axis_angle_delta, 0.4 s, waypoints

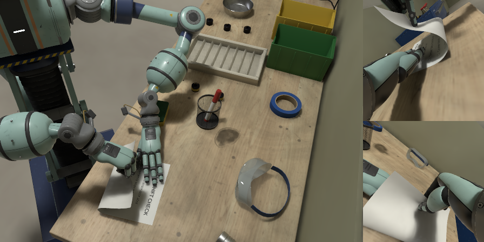R 577 179 982, 11 13 -98, 62 76 17, 0, tips 15 40 125, 17 52 126, 6 45 63, -10 43 56. L 504 262 864, 25 -4 -97, -93 27 -25, 30, tips 56 -104 74, 27 -143 96, 4 -153 102, -17 -145 98. Camera 1098 95 1830, -58 27 -77, 40 92 2

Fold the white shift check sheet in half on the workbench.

right position: 0.0 0.0 0.0; rotation: 0.98 0.17 -0.09 0.1; thumb: 0.2 1.8 -0.7; index: 0.3 -1.6 -0.7; middle: 0.0 0.0 0.0; ring: 0.0 -0.1 0.1
left position: 0.0 0.0 -0.3; rotation: 0.13 0.99 0.07 0.9; gripper: 2.7; thumb: 0.1 0.0 0.1; index: 0.0 0.0 0.0; middle: 0.0 0.5 0.5; ring: 0.0 0.0 0.0
